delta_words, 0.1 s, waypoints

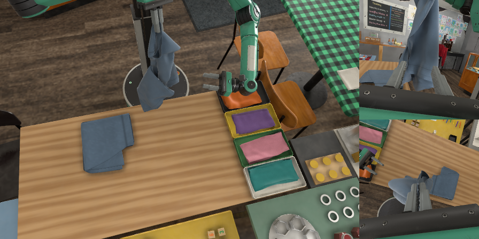R -50 633 624, 11 88 -45, -75 -22 -62, 4. L 153 961 632, -99 -14 7, 7 1 100, 50. Base. Camera 1293, 3 91 41, 100 -3 0

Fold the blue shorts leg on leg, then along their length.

R left 1 up 1 tipaway 0 close 2 L up 1 tipnear 1 B500500500
